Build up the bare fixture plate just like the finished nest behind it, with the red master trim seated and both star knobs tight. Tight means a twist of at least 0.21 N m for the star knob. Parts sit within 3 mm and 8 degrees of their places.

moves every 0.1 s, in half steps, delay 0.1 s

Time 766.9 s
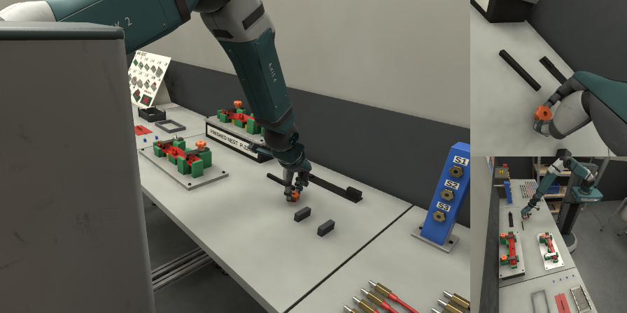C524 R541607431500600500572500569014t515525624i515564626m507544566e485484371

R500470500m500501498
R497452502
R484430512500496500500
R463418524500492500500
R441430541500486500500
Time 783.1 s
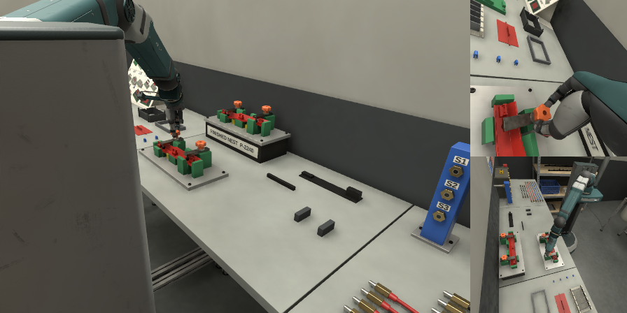C524 R448590505500600499511501599016t515524625i515567625m507544565e439496399

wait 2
Rm500500499
hold
Rt500508499
hold
Rm500501499
hold
Ri501493499m500500501
Rt500500499i500500499m500499502
Rt500495500i500505500m500499503
Rt496496500i503504500m500500503
Rt490499500i510502500m500500503
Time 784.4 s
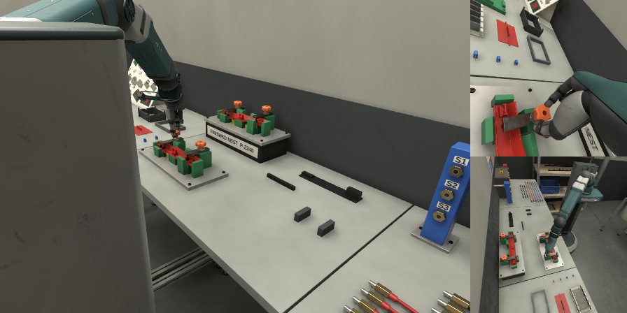C524 R448590506500600499511501599021t514521625i516570625m507544567e439496399

Rt484505500i515496500
Rt484508500i515492500m500500502
Rt491509500i509492500
Rt499509500i501491499m500500502
Rt506510500i496491499
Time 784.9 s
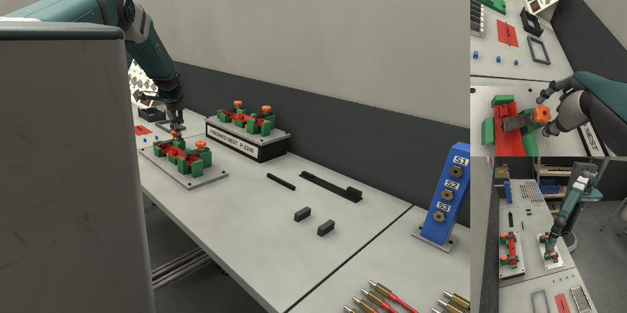C524 R448590506500600499511501599008t497529625i533561625m507544570e439496399

Rt507509500i494491498
Rt507504500i496495499
Rt507502500i495496499
Rt508502499i494497498
Rt510501499i493498498m500500501
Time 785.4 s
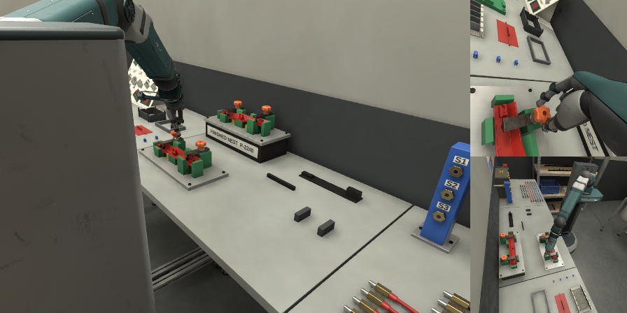C524 R448590506500600500511500599005t501531625i529560625m507544571e439496399

Rt511502499i492498498
Rt512503499i492497498
Rt512505499i492496498
Rt511506498i494495498
hold
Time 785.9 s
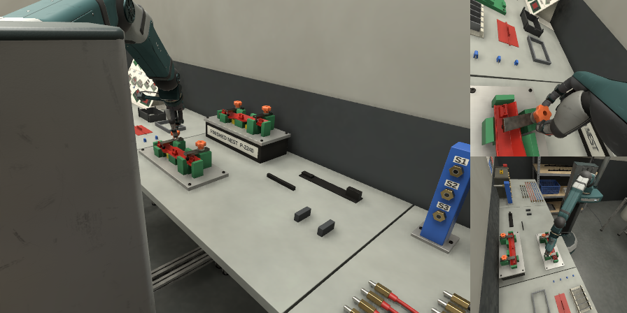C524 R448590506500600499511501599014t513525625i517565625m507544572e439496399

Rt504497500i498503501
Rt502495500i498506500
Rt500495500i500506500
Rt492497500i506503500
Rt485502500i514498500
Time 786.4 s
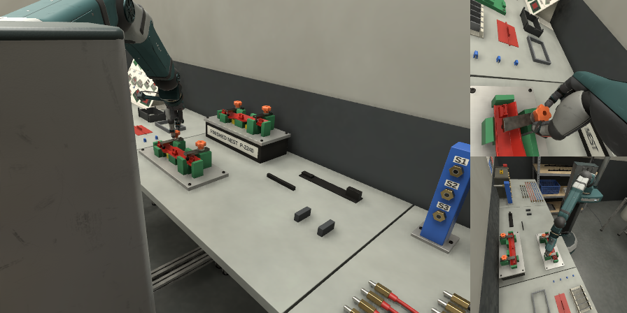C524 R448590506500600499511501599022t512520625i518571625m507544572e439496399

Rt481507500i517493500
Rt486510500i512491500
Rt495510500i505491500
Rt504510500i498491499
Rt507510500i494491498
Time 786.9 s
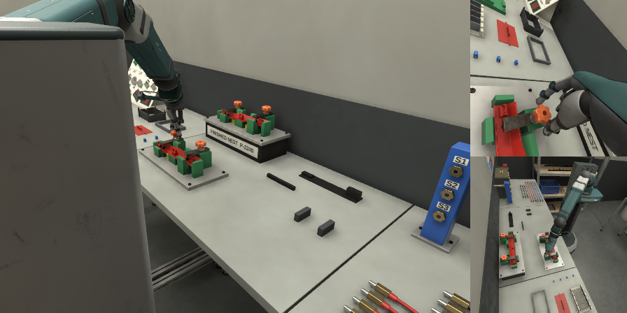C524 R448590506500600499511501599003t499533625i532559625m507544572e439496399

Rt507505500
Rt507502500i496496499
Ri495497499
Rt509501499i494497498
Rt510501499i493498498
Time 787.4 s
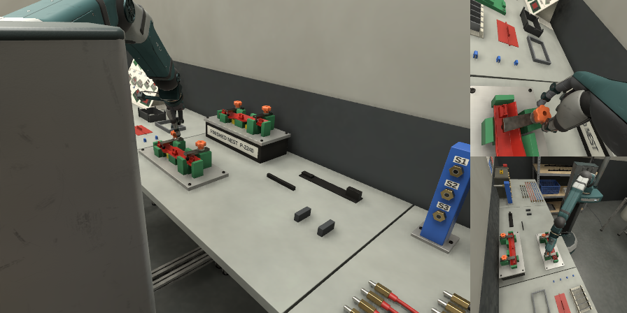C524 R448590506500600500511500599006t502531625i527561626m507544572e439496399

Rt511502499i492497498
Rt512503499i492496498
Rt512505499i493495499
hold
Rt505498500i497502500
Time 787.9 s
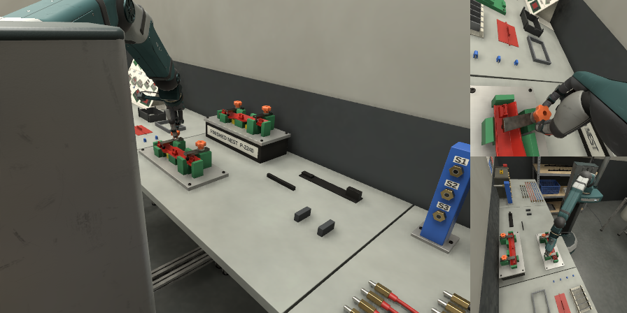C524 R448590506500600500511500599014t515525625i516565626m507544572e439496399

R500500500t503495500i498505500
Rt502495500i499506500
Rt496496500i503504500
Rt488500500i511500500
Rt482505500i517495500
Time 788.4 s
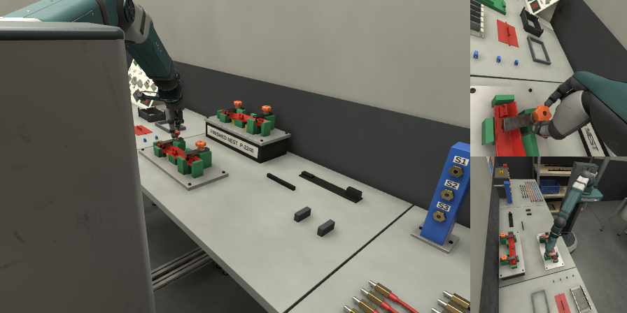C524 R448590506500600499511501599022t512520625i519570626m507544572e439496399

Rt483509499i515492499
Rt491510499i508491499
Rt500510500i500491499
Rt506510500i495491499
Rt508506501i495493499
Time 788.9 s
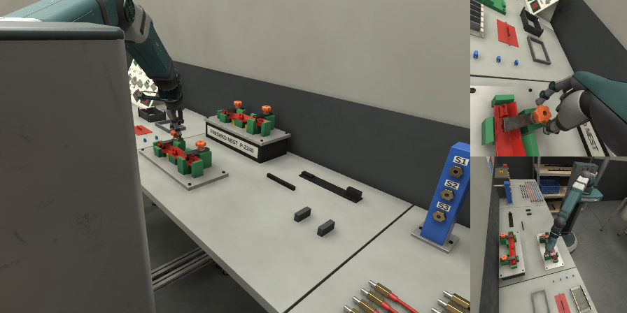C524 R448590506500600499511501599003t499533625i531559625m507544572e439496399

Rt507503500i496496499
Rt507502500i495497499
Rt508502499i494497498
Rt509502499i493498498
Rt511502499i493498498
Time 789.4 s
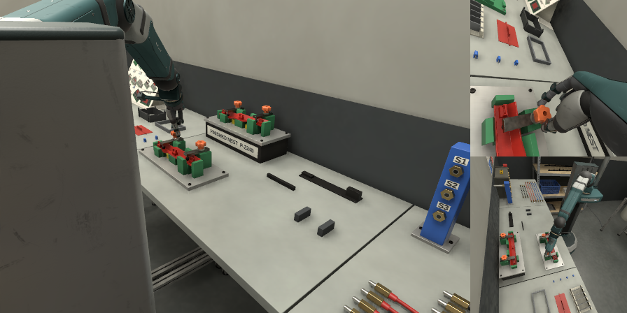C524 R448590506500600500511500599007t503530625i526562625m507544572e439496399

Rt512503499i492497498
Rt512504499i493496499
Rt510506499i494495499
Rt506498500i496502500
Rt504496500i498504500
